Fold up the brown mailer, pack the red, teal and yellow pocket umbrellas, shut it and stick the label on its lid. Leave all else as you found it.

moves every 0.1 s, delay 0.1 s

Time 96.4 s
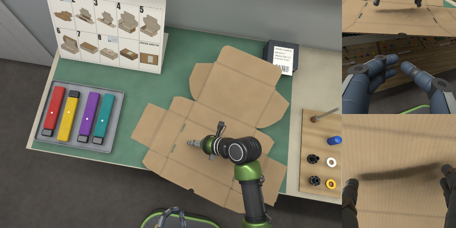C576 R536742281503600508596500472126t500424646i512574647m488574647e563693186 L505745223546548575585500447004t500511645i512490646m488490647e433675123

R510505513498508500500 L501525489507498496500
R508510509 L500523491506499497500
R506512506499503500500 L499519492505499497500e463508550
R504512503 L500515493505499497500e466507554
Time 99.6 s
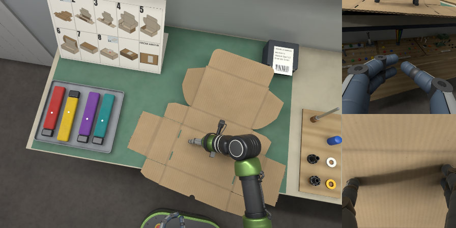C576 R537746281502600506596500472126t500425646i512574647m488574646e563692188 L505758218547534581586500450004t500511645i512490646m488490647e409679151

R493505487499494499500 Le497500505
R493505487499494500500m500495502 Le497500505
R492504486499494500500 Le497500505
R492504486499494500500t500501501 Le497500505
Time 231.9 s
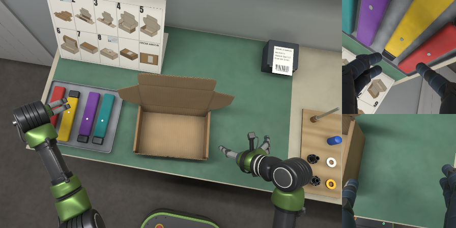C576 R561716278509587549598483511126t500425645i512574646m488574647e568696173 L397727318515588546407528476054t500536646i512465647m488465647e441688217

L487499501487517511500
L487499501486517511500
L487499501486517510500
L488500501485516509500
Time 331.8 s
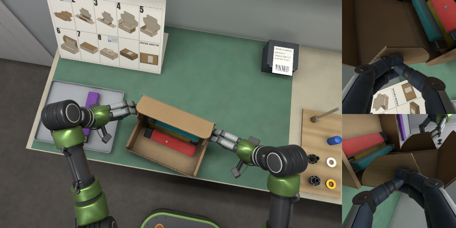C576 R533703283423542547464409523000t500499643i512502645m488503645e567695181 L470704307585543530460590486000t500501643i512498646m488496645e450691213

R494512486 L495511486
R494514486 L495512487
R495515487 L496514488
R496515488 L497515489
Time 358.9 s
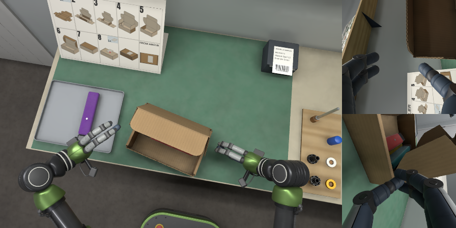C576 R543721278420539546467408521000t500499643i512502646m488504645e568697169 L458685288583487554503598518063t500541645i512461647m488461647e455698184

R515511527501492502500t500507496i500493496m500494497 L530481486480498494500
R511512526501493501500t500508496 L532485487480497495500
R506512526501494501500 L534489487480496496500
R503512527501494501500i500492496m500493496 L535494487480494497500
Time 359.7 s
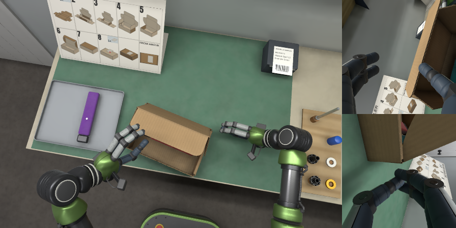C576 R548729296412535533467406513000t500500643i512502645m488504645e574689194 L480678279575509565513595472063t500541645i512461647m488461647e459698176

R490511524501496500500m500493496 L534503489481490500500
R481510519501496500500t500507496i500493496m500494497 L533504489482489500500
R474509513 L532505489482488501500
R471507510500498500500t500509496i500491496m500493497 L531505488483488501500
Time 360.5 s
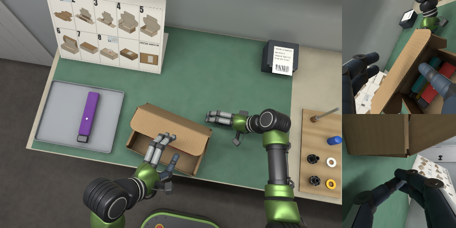C576 R535736307410534526468406510000t500500643i512502645m488504645e572681210 L501682272556538573524577441063t500541645i512461647m488461647e458698172

R489502495i500491496 L514503494494494501500
R494501496i500492496 L508501496
Rt500508496
hold
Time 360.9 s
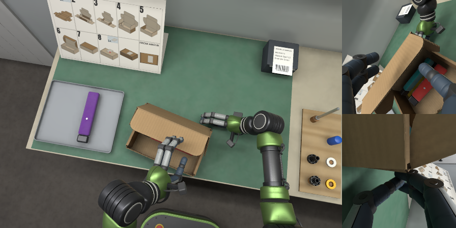C576 R531737306410534526467406510000t500500643i512502646m488504645e570682208 L506683271551544574527573438063t500541645i512461647m488461647e457698173

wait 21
L500499499
L501493500501500498500
L501487502502501497500
L502483505503501495500
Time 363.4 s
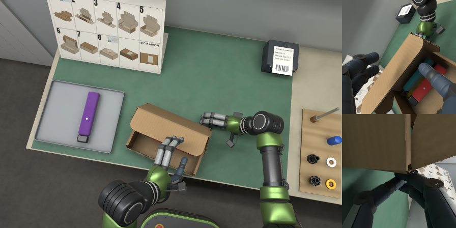C576 R531737306410534526467406510000t500500643i512502646m488504645e570682208 L506683271551544574527573438063t500541645i512461647m488461647e457698173

L504484509503502495500
L509491520503502495500
L513499529503502497500
L512509527502502498500
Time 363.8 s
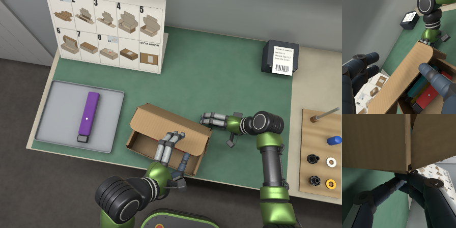C576 R531737306410534526467406510000t500500643i512502646m488504645e570682208 L507678274555539574530574440063t500541645i512461647m488461647e458698177

L508516515501502500500
L500523497497500500500
L493529483494499500500
L490531478492499499500t500501501
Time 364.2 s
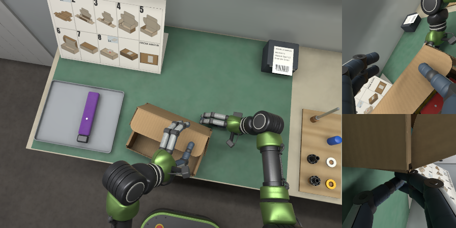C576 R531737306410534526467406510000t500500643i512502646m488504645e570682208 L510682281556537574530574439062t500540645i512461647m488461647e459698180

L489532478491500499500
L490533481490501499500t500503501
L491535483490501498500t500504501
L493536486490500498500t500502500
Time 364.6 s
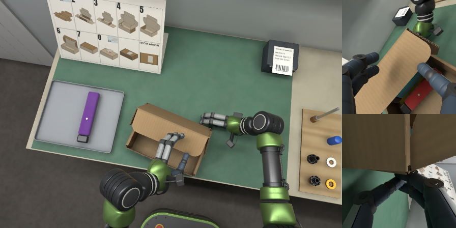C576 R531737305410534526467406510000t500500643i512502646m488504645e570682208 L507693274557544570531567432062t500540646i512461647m488461647e457698171

L494537489489499498500
L496536492490499499500t500499499m500505500
L498533495490498499500m500506500
L499527498492498499500m500507500
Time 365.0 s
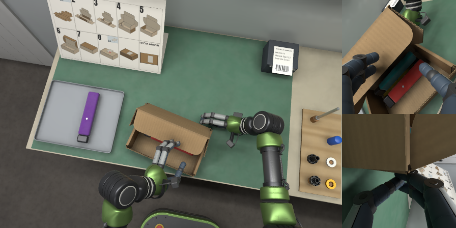C576 R531737305410534527467406510000t500500643i512502646m488504645e570682208 L505705270557550565533558426065t500541646i512461647m488456647e457697166

L499520500493498500500
L499512501496499500500m500501500
Lm500499500
Lm500498500
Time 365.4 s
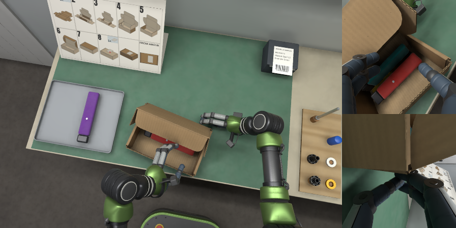C576 R531737306410534526467406510000t500500643i512502646m488504645e570682208 L504713269556555562535552422061t500540645i512461647m488462647e457697166

hold
hold
hold
hold
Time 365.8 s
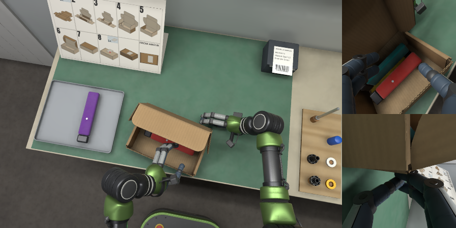C576 R531737306410534526467406510000t500500643i512502646m488504645e570682208 L504714270556555561535552422062t500540645i512461647m488461647e457697166

hold
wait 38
R504498499 L495498501503501500500t500502500i500498500m500498500
R509497499 L488497502506503500500
R516495499 L479496503510505501500
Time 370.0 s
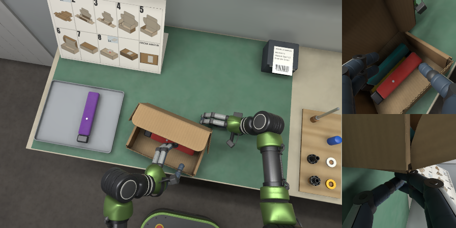C576 R532736306410534526467406510000t500500643i512502646m488504645e570682208 L503713270557554562534553422064t500541645i512460647m488460647e457697166

R520494497 L473495504513507501500
R523491495 L467494507516508501500
R525488492500502499500 L463492510519510502500
R526485490500503499500 L461492512520510503500
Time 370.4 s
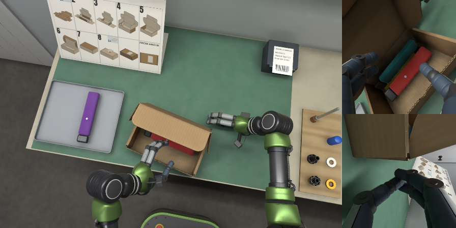C576 R539734305410534527467406510000t500500643i512502646m488504645e573682208 L494712272562545564528564429066t500542645i512459647m488459647e459697165

R525483487500504499500 L462492513521510504500
R522482484500505499500 L463492513520510504500
R519479483500506499500 L464492513520511504500
R512478481499507499500 L464490513520511505500
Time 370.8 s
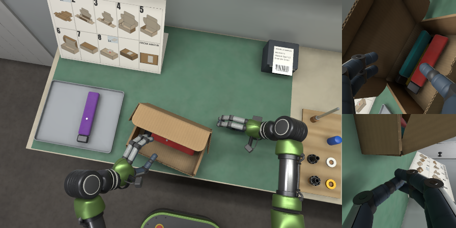C576 R547729300412536531466407512000t500500643i512502646m488504645e575686201 L482709277569532565517581443066t500542645i512459647m488459647e461698168

R504476479499508499500 L464489514520511506500
R499476477499508499500 L464488514520510507500
R497475475499508499500 L463488515519510507500
R496475475499508499500 L465487517519510508500
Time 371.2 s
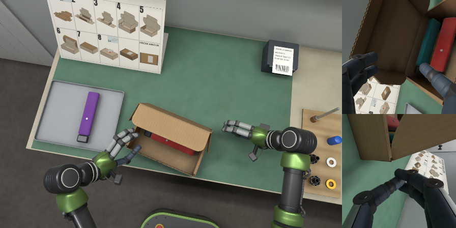C576 R549721294416538539466407517000t500500643i512502646m488504645e574691191 L470705282576521562505592462066t500542645i512459647m488459647e459698176

R495476475499508499500 L469487519519510508500
R493478477499508499500 L476486522519510509500
R490480477499508499500 L482485525518510510500
R487481478500508499500 L488484527518510511500
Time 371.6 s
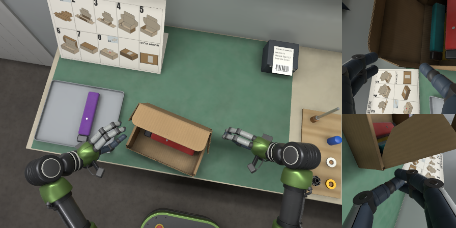C576 R547714286421540547466408521000t500500643i512502646m488504645e571694182 L460701289581515556493598484066t500542645i512459647m488459647e455698185

R484483477500508499500 L495484528518510511500
R482484476500507498500 L510484530517510512500
R481485477499507499500 L523485531516509511500
R481489485499505499500 L529489522511506508500
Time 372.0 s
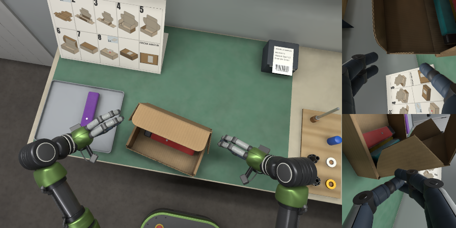C576 R541708279427542554466409525000t500500643i512502646m488504645e569696173 L459696299586515549480598506066t500542645i512459647m488459647e450696195

R481494495 L527495509
R482498502 L522499498
R483500504 L518500494
R485500504 L516500494
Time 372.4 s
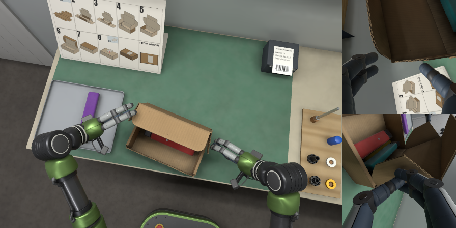C576 R535706277429543556467410527000t500500643i512502646m488504645e567697170 L468694302587516546475596514066t500542645i512459647m488459647e451696197

R486499504 L513500495
L510500496
R495499501
hold
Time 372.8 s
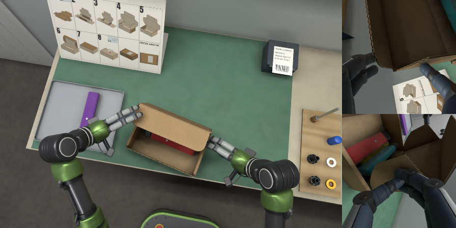C576 R531706279429543556467410527000t500500643i512501645m488504645e566697171 L472694301587516547475596514066t500542645i512459647m488459647e453696195

hold
hold
Lt500500501
hold
hold
hold
hold
hold
hold
Lt500500499
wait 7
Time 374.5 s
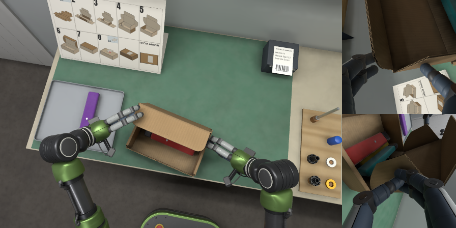C576 R531706279429543556467410527000t500500643i512501645m488504645e566697171 L472694301587516547475596514067t500543646i512459647m488459647e453697195

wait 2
Lt500500501
hold
Lt500499501
L501500499
L501505498501500500500
L501512497503500499500
R500501497 L500515495505500498500
R499503496 L498515492506500497500t500500499
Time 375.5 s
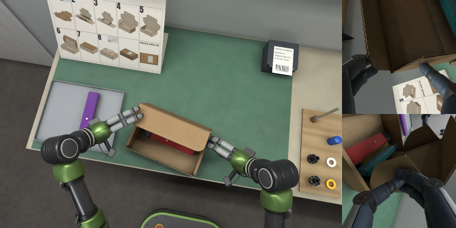C576 R531706279429543556467410527000t500500643i512501645m488504645e566697171 L472696301587514547476596516066t500542646i512458647m488459647e453697194

R498505493 L497515489507500497500
R497507491 L497516487509500496500t500501499
R496510490 L497518485511500495500
R496512489 L496519484512500495500i500503500
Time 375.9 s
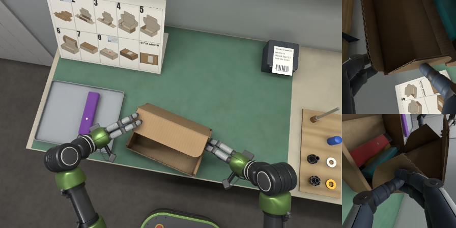C576 R530708277429543556467410527000t500500643i512501645m488504645e566697169 L471701298588507548480595524067t500542645i512456647m488459647e455698188

R496513489 L495520483513500495500
R497514489 L494521484514500494500i500504500
R497515491 L494522485514500494500
R498516491 L495524486514499494500t500500501
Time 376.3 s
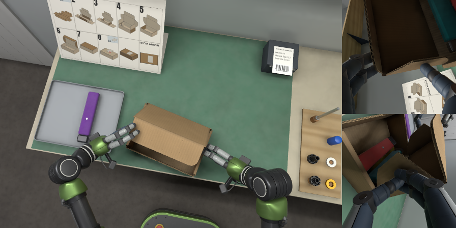C576 R529713273429543556467409527000t500500643i512501645m488504645e566698165 L469708293588493547486591538068t500543645i512456647m488459647e457698181

R502514491 L495522487513499495500i500505500
R507510491 L495520488512499495500
R516505491 L497514491508500497500i500506500
R523500491 L498508495505500498500t500499500
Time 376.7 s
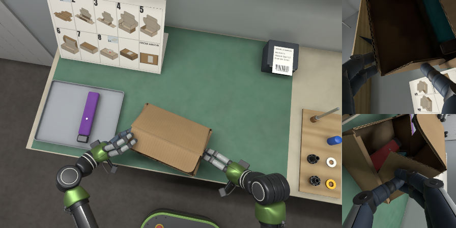C576 R530717270429542556467409527000t500500643i512501645m488504645e566698161 L467715289587481546492585551068t500544646i512457647m488459647e459698178

R522498493 Li500505499
L500500499
Lt500498500i500505499
R501499499
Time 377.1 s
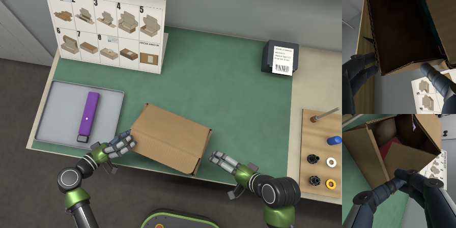C576 R536717269429542556467409527000t500500643i512502645m488504645e567698158 L467716288586479545493584554068t500544646i512458646m488459647e459698178

hold
Li500505500
Lt500498499
hold
hold
hold
hold
hold
hold
Lt500499501
hold
hold
hold
Li500505500
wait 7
Lt500500499
Ri500493497m500494497
R504500501502498500500t500497500i500503500m500503500
R509500504503496500500t500475503i500519502m500523502
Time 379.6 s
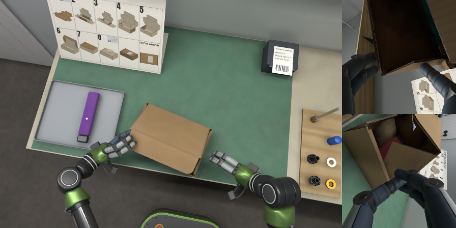C576 R536717269429543556467409527000t500500643i512502646m488504645e567698158 L467716288586479545493584554067t500543645i512458647m488459647e459698178

R516499508505492499500t500463503i500539501m500537501
R521499511507490498500t500462502m500532501
R522500516509487498500t500476499i500525499m500522499 Lt500500501
R521502520510485498500
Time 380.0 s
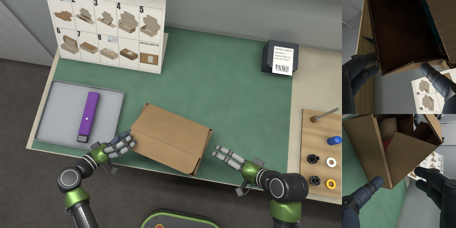C576 R541717271424540551464409518058t500462646i512536647m488537647e567698161 L467716288586479545493584554067t500543645i512459647m488459647e459698178

R517504526510484498500
R513506531510484498500
R508507534511484497500
R504507535511484497500
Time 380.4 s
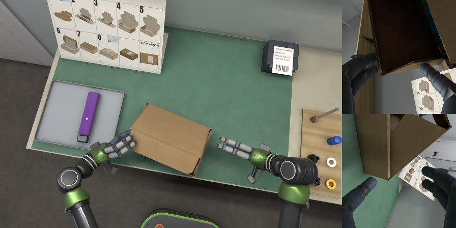C576 R546718280416536541460408500072t500455645i512544647m488544646e570697172 L467716288586479545492584554067t500543646i512459647m488459647e459698178

R494508534511485497500
R482508533509486498500
R470509530508489498500
R463509526506491498500
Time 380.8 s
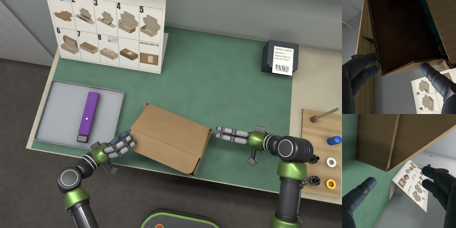C576 R543721292411535529459410482072t500455645i512544647m488544646e572693185 L467716288586479545492584554067t500543646i512459647m488459647e459698177

R461510518505495499500
R463510511503498499500
R469509505 Lt500499499i500505499
R476507502502500499500
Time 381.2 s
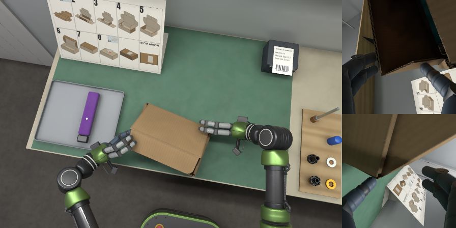C576 R531725298410534525460412475072t500455645i512544647m488544646e569690193 L467716288586479545493584554067t500543646i512459647m488459647e459698177

R484505499503500499500
R491502495505500498500
Li500504500
R498499496
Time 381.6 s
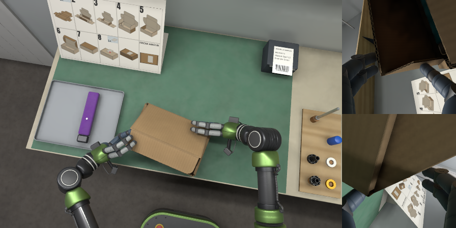C576 R525727298410535526458414471072t500455645i512544647m488544646e567690192 L467716288586479545493584554066t500542645i512459646m488459647e459698177

Lt500500501
hold
hold
R501499499501500500500 L495494500
R501499498i500501500 L488488502499500499500
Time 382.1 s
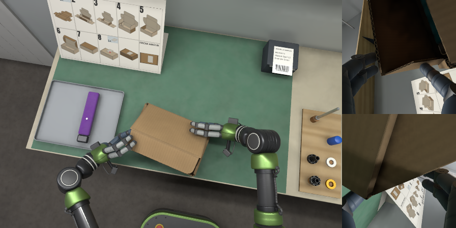C576 R525727298410535527458414470072t500455645i512544647m488544646e567691191 L467716288586479545492584554067t500543646i512459646m488459647e459698177

R501499498502500499500 L480478503496501498500
R500500498502500499500 L477469503493502495500
R500500498503500499500 L478461502488502492500i500499500
R499500497503500499500 L484458501484502490500i500497500
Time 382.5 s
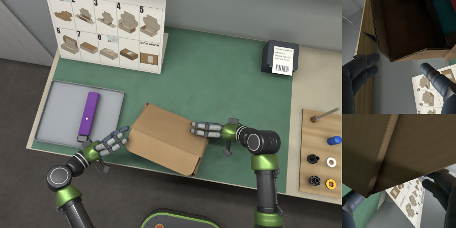C576 R525726298411535528457415469073t500455645i512545646m488544646e567691190 L460708289586478546496587549065t500543646i512462646m488459647e457698180

R499500497504500498500 L495459498481502490500
R499501497505500498500 L506463495480502490500
R499501497505500497500i500498500 L514468492479501490500
R499501496505500497500 L519474491479501490500i500499500
